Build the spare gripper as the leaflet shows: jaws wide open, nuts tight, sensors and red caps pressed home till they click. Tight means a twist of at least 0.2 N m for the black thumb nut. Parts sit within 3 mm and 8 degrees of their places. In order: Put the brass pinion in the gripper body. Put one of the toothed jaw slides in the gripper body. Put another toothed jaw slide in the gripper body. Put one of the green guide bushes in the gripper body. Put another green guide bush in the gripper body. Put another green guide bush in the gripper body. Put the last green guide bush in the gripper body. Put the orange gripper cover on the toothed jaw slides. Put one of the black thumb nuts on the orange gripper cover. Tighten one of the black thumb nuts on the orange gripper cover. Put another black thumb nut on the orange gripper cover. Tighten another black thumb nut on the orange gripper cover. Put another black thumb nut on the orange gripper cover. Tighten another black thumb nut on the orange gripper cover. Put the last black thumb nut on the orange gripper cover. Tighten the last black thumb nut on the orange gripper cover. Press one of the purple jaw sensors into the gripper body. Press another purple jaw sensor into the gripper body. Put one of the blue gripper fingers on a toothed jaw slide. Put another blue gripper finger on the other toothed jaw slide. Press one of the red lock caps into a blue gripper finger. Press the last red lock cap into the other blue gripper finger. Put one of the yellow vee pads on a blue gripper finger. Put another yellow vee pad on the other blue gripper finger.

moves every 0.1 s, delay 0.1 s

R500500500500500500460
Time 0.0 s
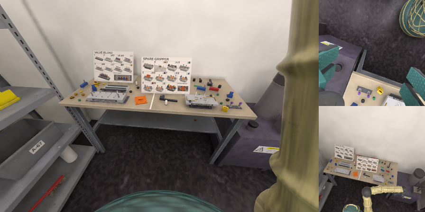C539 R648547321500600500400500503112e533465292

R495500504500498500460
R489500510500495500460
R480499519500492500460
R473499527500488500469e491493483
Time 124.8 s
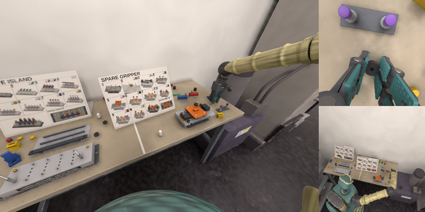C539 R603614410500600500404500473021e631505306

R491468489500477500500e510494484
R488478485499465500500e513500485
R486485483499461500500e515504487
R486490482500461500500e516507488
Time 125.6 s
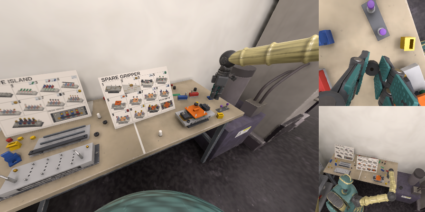C539 R592598397501600500473500404021e641506294

R486496482500460500500e513510493
R486495482499460500500e512510494
R486495482499460500500
R486496483499460500500
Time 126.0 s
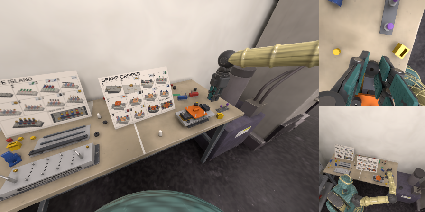C539 R586596389501600500534500406021e647510291

R486495483499460501500
R486495482500461501500e510511495
R486496482500460500500e510511496
R486496482500460500500e507509498
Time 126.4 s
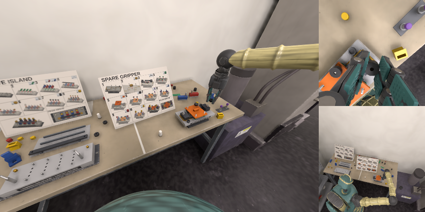C539 R580594382500600501582500443021e651514288

R485496483499460500500e506508498
R485495482499460500500e506508498
R486495483500460500500e506508498
R486496483500460500500e505507499
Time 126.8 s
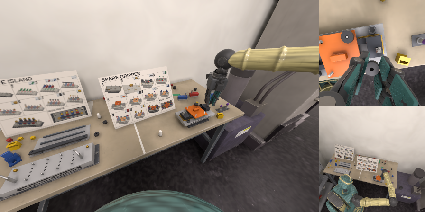C539 R574592374500600500600500501021e654517287

R486498482499461500500e505508500
R487502483499463500500
R491510489499474500500
R495516495500487501500
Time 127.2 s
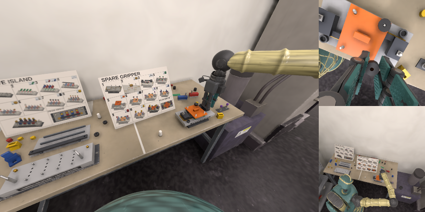C539 R568593367501600500584499555021e656520287

R497513498500495501500
R499505499
hold
R500500500
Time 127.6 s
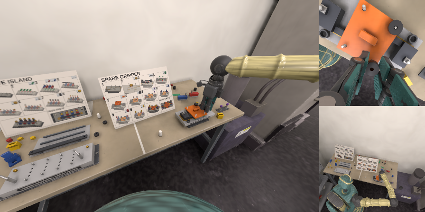C539 R567597366500600500579500561021e656522288

R500500500
hold
hold
R499504500
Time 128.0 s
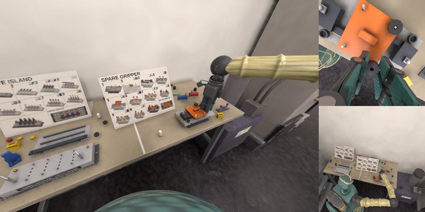C539 R567597366500600500579500561021e657523288

R499509500
R500511500
R500509499
R499507499
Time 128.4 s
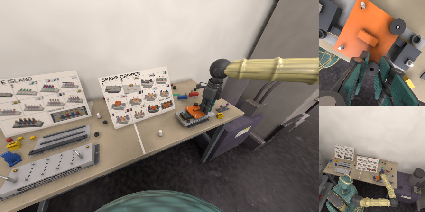C539 R567601366500600500579500561021e657523288

R499506500
hold
hold
R499501500500511500500
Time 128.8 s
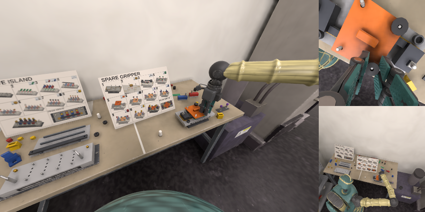C539 R567603366500600500580500561021e657524289

R499501500500524500500e498497500
R499501500500537500500
R499501500500547500500
R499501500500550500500e494487498
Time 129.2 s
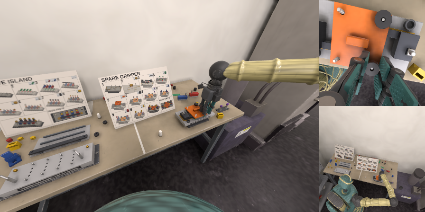C539 R567603366500600500598500522021e656522289

R499501500500551500500
R499501500500552500500e492486498
R499501500500553500500
R499501500500554500500
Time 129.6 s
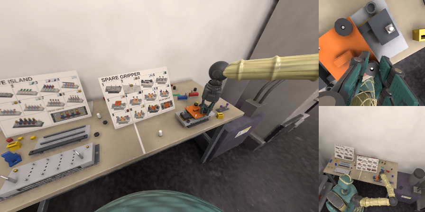C539 R567603366500600500585500447021e653515287

R499501500500553500500e489482497
R499501500500553500500
R499501500500554500500e487481497
R499501500500553500500
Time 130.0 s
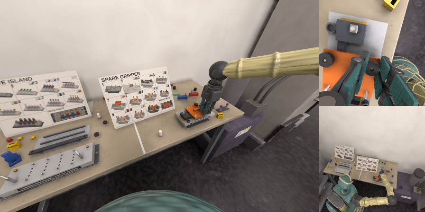C539 R567603366500600500519500402021e648507286

R499501500500553500500
R499501500500554500500e480475496
R499501500500554500500
R499501500500555500500e475473497
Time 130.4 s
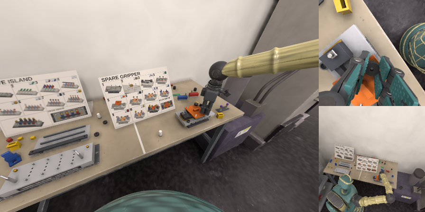C539 R568603366500600500441500420021e640497284

R499501500500556500500
R499501500500556500500e467470496
R499501500499556500500
R499501500499556500500e460471497
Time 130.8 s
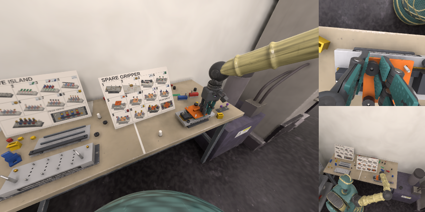C539 R568603366500600500400500492021e628485282

R499501500500556499500
R499501500500556499500e453472498
R499501500500556499500
R499501500500555500500e448476500
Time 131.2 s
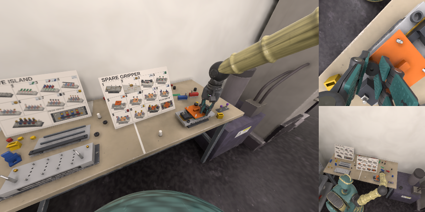C539 R568603366500600500429500570021e610472281

R499501500500555499500
R499501500499556499500e444483502
R499501500499556499500
R499501500500556499500e443489503
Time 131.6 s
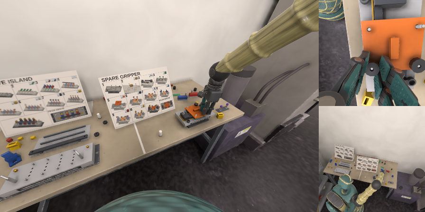C539 R568603366499600500507500600021e587463281

R499501500500556499500
R499501500500555499500
R499501500499555499500e443499506
R499501500499556499500
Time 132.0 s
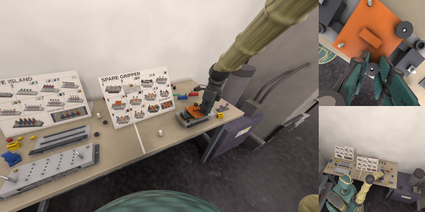C539 R568603366499600500579500561021e563459282

R499501500500556499500e443505507
R499501500500552499500
R499501500499541499500e442512509
R499501500499528499500
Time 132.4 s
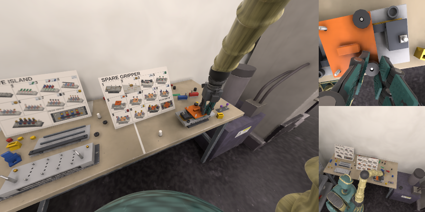C539 R568603366499600500599501484021e540461285

R499501500500513499500
R499501500500503499500
hold
hold
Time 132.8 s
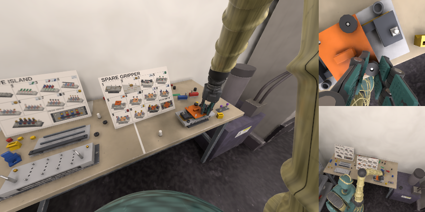C539 R567602366500600500594500466021e528463287

R499501500500499500510
R499501500500499500509
hold
hold
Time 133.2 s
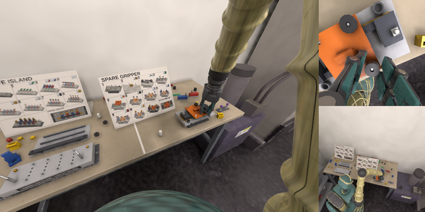C539 R567603366500600500594500466030e529463287

R500498499500498500500
R500491499500495500500
R500486500500486500507
R500490500500467500500
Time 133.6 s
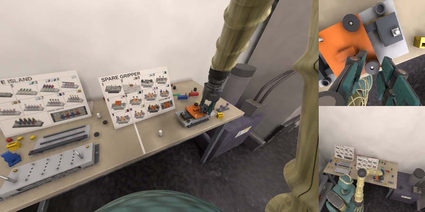C539 R567600366500600500596500473030e529463286

R500497500499450500500
R500501500499443500500e555491494
R500500500500442500500
R500499500500443501500
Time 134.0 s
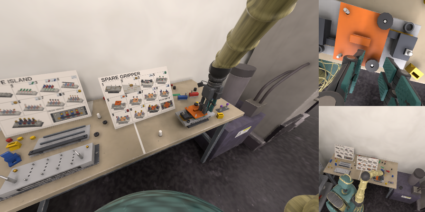C539 R567599366500600499589500546037e546459282

R499500500500443501500e559501495
R499500500500443500500
R500500500500443500500e558507497
R500499500500443500500
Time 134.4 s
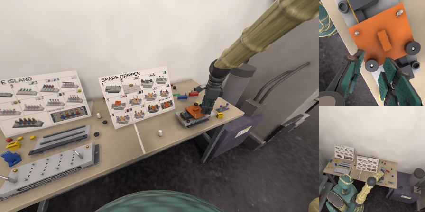C539 R567599366501600500521500598037e570459279

R500500500500443500500e559515499
R500501500499443500500
R500500500499444500500
R499500500500443501500e555525502
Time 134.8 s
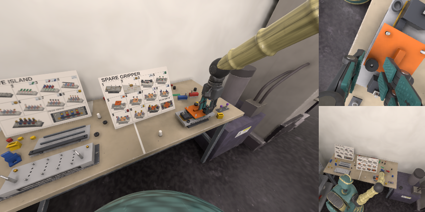C539 R567599366501600500437501578037e596465278

R499500499500443501500e555529503
R501500499500443500500
R500500500500443500500e544531505
R498500500500443500500
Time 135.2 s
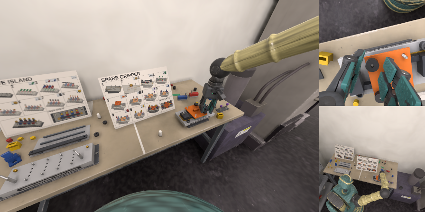C539 R567599366500600500400500501037e618477279

R500501500500443500500e537532506
R500500500500444500500
R499500500500445500500e529530506
R499500500500445500500
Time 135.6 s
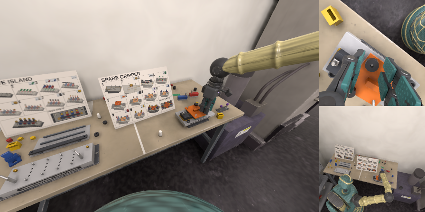C539 R567599366500600500434500425037e635490281

R500500500500446500500e522528506
R499500500500447500500
R499501500500447500500e516524506
R499500500500447500500
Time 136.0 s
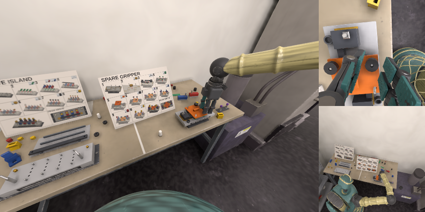C539 R567599366500600500511500401037e645502284

R500500500500448500500e513521505
R500500499500448500500
R499500500500448500500e511519504
R499500500500448500500
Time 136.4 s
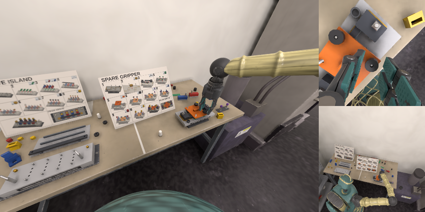C539 R567599366500600500579500439037e651511286

R499500500500448500500
R500500499500448500500e508516504
R499500499500448500500
R500500500500450500500e506515504
